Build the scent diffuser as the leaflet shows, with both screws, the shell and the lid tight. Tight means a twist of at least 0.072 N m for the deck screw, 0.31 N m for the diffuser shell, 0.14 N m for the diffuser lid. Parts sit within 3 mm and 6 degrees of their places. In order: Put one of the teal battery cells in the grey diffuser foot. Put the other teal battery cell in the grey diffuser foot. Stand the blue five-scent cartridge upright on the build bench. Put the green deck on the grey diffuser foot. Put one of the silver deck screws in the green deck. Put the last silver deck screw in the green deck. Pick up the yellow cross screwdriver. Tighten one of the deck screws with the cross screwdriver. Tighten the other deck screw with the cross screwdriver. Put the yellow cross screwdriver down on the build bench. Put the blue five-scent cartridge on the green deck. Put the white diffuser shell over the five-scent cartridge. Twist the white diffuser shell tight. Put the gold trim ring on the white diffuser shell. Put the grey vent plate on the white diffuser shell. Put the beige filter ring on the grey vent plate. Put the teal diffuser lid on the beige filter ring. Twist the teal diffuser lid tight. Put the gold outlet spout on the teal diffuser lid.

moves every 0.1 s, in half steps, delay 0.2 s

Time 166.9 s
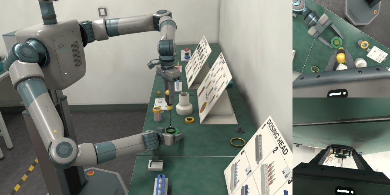C526 R514696531541544580411500545091e409651446 L514653537500600502458499591028e514571620

L494512496497656503500e501516497
L493512498499656503500e501516502
L493512498499650503500e501516502
L494504500499612503500e501510502
L494496502499562503500e500504506
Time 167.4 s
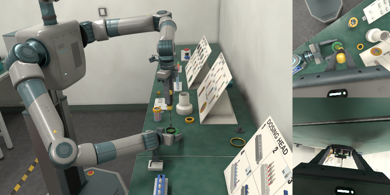C526 R514696531541544580411500545091e409651446 L514653537501600501560498580028e514572620

L497494503499488503500e500500506
L497494503499424503500e500498500
L501494502498378501500e500496500
L501496504500358500500e500496500
L500498504500350500500e500498500
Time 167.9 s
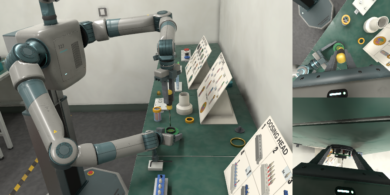C526 R514696531541544580411500545091e409651446 L514653537500600500568500573028e514572621

L500498504500348500500e500498500
L498500505500346500500e500498500
L498498505500346500500e499498498
L498498505500346500500e499496498
L497498503500346500500e499496498
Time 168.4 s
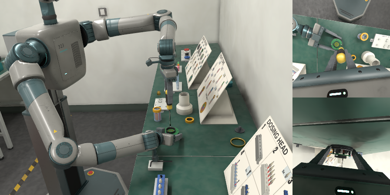C526 R514696531540544580411500545091e409651446 L514653537500600500462500592028e514571621

L497496503500346500500e500496494
L497498503500346500500e500496496
L495498504500346500500e500496494
L494498502500346500500e500496494
L494498500500346500500e500498494
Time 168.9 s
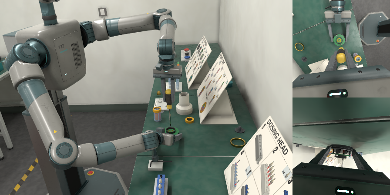C526 R514696531540544580411500545091e409651446 L514653538500600500402500522028e514570622

L494496500500346500500e500496494
L494498500500346500500e500496494
L494498500500346500500e500494494
L496498500498346501500e500494494
L497498499498346501500e500494494
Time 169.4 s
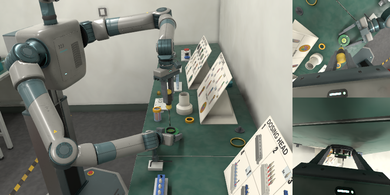C526 R514696531540544580411500545091e409651446 L513653538500600500434500425028e514568621

L497498499498346501500e500496494
L497498497500346500500e499496492
L499498496500350500500e499496492
L499504496500384500500e499500492
L499512498
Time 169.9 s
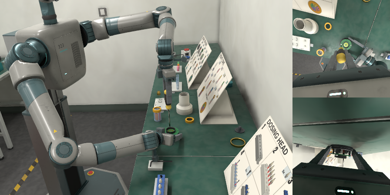C526 R514696531540544580411500545091e409651446 L512653537500600500533500406028e514566620

L498512501500506500500
L497510503500574500500
L498510505500620500500e502514506
L498510507500644500500e502514506
L500510506500652500500e501514504
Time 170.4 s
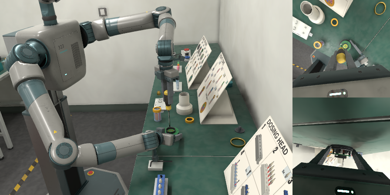C526 R514696531540544580411500545091e409651445 L512654537500600500548500412028e514567619

L500510506500656500500e501516504
L500512506500656500500e501516504
L502512506500656500500e501516504
L502512506502656499500e502516499
L504512505502656499500e501516497
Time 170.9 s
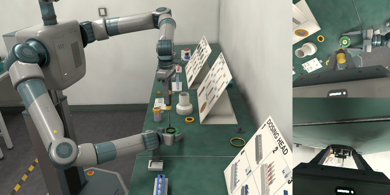C526 R514696531541544580411500545091e409651446 L512654537500600499449499414028e514568621

L504512505501656497500e501514497
L504508505501656497500e500512496
L503506503501656497500e501510497
L504506500500656496500e501510491
L504508499499656496500e501510491
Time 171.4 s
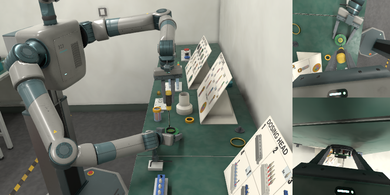C526 R514696531541544580411500545091e409651446 L513654538498600500400498503028e514570621

L504508499499656496500e500510496
L503508497497656497500e500510496
L502508495495656498500e501512502
L502508495495656498500e501512502
L500508494493656498500e501512502
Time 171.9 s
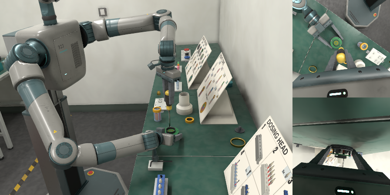C526 R514696531541544580411500545091e409651446 L513654538499600502454497589028e514571620

L499508492494656500500
L499508492494658500500
L497508493494656502500e501516504
L495508493493622503500e501514508
L496508495493576503500
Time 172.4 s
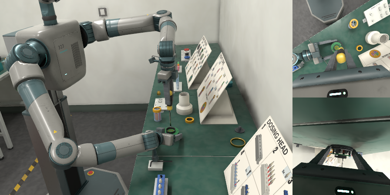C526 R514696531541544580411500545091e409651446 L514654537500600503556497583028e514571619

hold
hold
L494508496494506502500
hold
hold
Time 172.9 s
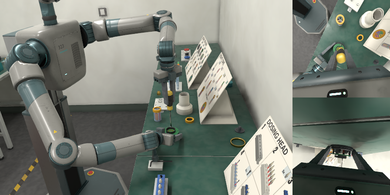C526 R514696531541544580411500545091e409651446 L514654537501600503585498552029e514571619

L494502496
L495494498494500502500
L495492498494468502500
L495492498494422502500
L497492499494384500500e500498506
L497492499494362500500e500496506
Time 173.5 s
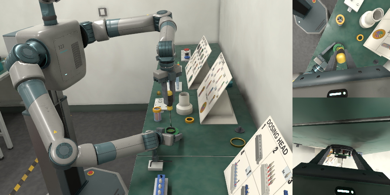C526 R514696531541544580411500545091e409651445 L514654537501600503584498555028e514571619

L497492499494352500500e500496506
L497494499494350500500e500498506
L497496499494348500500e500500511
L500498504498348501500e500500504
L500498504500348500500e500498500
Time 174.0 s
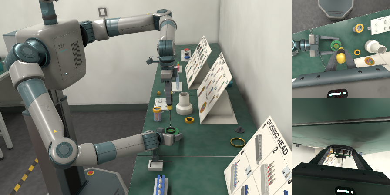C526 R514696531540544580410500545091e409651446 L514653537501600501509499600028e514570620

L498498505500350500500e499496498
L496498506500350500500e499494498
L493498505500350500500e499496498
L495496504500348500500e499494498
L494498502500348500500e500494494
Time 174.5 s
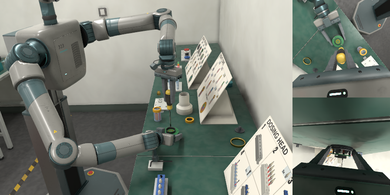C526 R514696531540544580411500545091e409651446 L514653537500600500419500558028e514569621

L494498502500348500500e500494494
L494498500500350500500e500496494
L494504502500382500500e500502496
L496512501e500508496
L499514503500500500500e501512497
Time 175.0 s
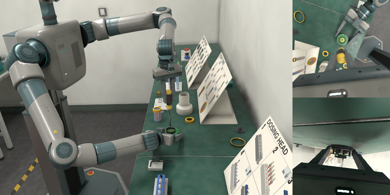C526 R514696531540544580411500545091e409651446 L513653538500600500409500458028e514567621

L499510503501566502500e501514497
L501508502501614502500e502514499
L501508504501638502500e502516499
L503508501501648502500e502516499
L503510501501652502500e501516497
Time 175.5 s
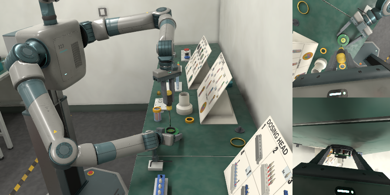C526 R514696531540544580411500545091e409651446 L513654538500600500409500459028e514568621

L502510499500654500500e500514496
L501508497500654500500e500514496
L499508498500654500500e501514497
L499508498500654500500e501514497
L499508498498654501500e501514497
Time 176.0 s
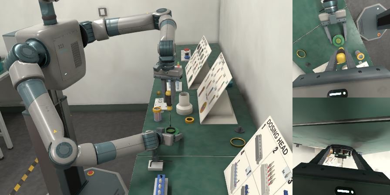C526 R514696531540544580411500545091e409651446 L514654537500600501417499556028e514569620

L499508498498654501500e501514497
L499508498498654501500e501514497
L497508497498654501500e501512497
L497508497497654499500e501512502
L497508497498652501500e501512502
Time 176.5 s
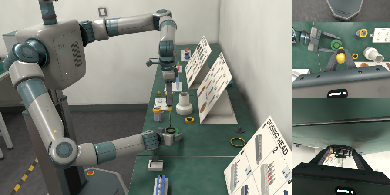C526 R514696531540544580411500545091e409651446 L514654537500600501508499600028e514571619

L497508499496620501500
L497506499496574501500
hold
hold
hold
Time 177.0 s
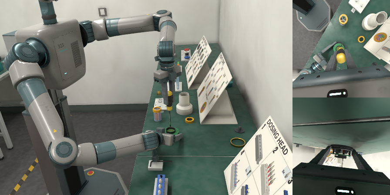C526 R514696531541544580411500545091e409651446 L513654536500600502583499557028e514571619

hold
L499498498
L500492500496494500500
L502490499496454500500
L503490501497408499500e500494504
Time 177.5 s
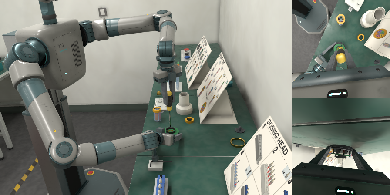C526 R514696531540544580411500545091e409651446 L513654536500600502585499552028e514571619

L503492501497372499500e499492503
L501496504499356498500e499494503
L500498504500350500500e500496500
L498498505500348500500e500496500
L498498505500346500500e500496500
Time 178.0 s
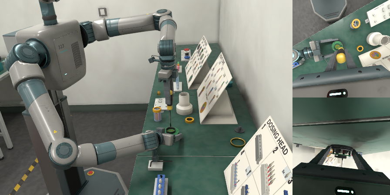C526 R514696531541544580411500545091e409651446 L514653537500600500532500595028e514570620

L497500508500346500500e500496500
L496500506500346500500e500496500
L496500506500346500500e499496498
L496498506500346500500e499496498
L495498504500346500500e499494498
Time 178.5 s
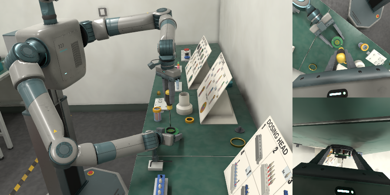C526 R514696531540544580411500545091e408651446 L514654537500600500433500574028e514569621

L495496504500348500500e499494498
L494498502500350500500e500494494
L494498502500350500500e500494494
L494498500500350500500e500494494
L494498500500348500500e500494494
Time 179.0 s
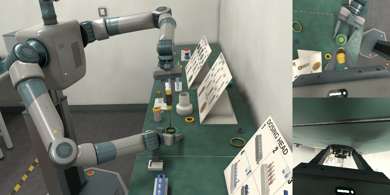C526 R514696531540544580411500545091e409651446 L513654538500600500402500478028e514567621

L495498498500348500500e499494492
L497496497498346501500e499492492
L499498496498346501500e499492492
L499498496498346501500e499492492
L499498496500346500500e498492490
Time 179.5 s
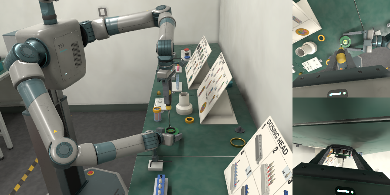C526 R514696531540544580411500545091e409651446 L512654537500600500470500404028e514565620

L499498496500348500500e498492490
L497506499500384500500
L496514501
L497516503500506500500
L498518505500568500500
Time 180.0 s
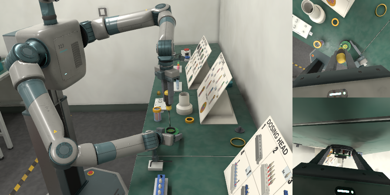C526 R514696531540544580411500545091e409651446 L513654537500600500562500422028e514563619

L498518505501612502500e503522503
L498518507501634502500e502520506
L498518507500644500500e502520506
L498518507500646500500e502520506
L500518506500646500500e502522506
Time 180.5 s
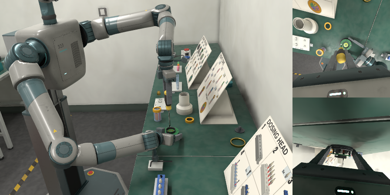C526 R514696531541544580411500545091e409651446 L512654537500600500514500401028e514564619

L502518506498646501500e502522506
L502518506498648501500e502522506
L504518505498648501500e502520506
L503518503497648499500e503520501
L503516501497646499500e503520501
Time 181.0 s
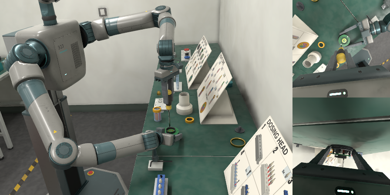C526 R514696531541544580411501545091e409651446 L513654538499600501425500434028e514566620

L503516501497646499500e503520501
L503518501497646499500e502522506
L502518499496648500500e502522506
L502518499496648501500e501522504
L501518497496648501500e502520499
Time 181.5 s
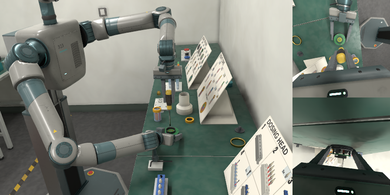C526 R514696531541544580411501545091e409651446 L514654538500600502404499528028e514567620

L499516496498644501500
L497516497496610501500
L497516499496568501500
hold
hold
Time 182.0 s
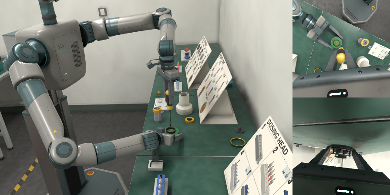C526 R514696531541544580411500545091e409651446 L514654537500600502462498593028e514568619

hold
hold
L496518500496534501500
L495518498496566501500
L494518496496590501500e501516497
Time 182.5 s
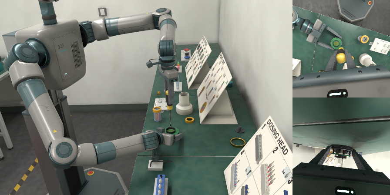C526 R514696531541544580411500545091e409651446 L514654537500600502471499596028e514569620

L494518496496596501500e501514497
L495518498496572501500
L496518500497544503500
hold
hold
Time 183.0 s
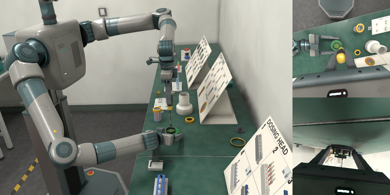C526 R514696531541544580411500545091e409651446 L514654537501600502524498597028e514569619

L496518500
hold
L496518500496508501500
L496518500496534501500
L496520500497564503500
L496520500497588503500
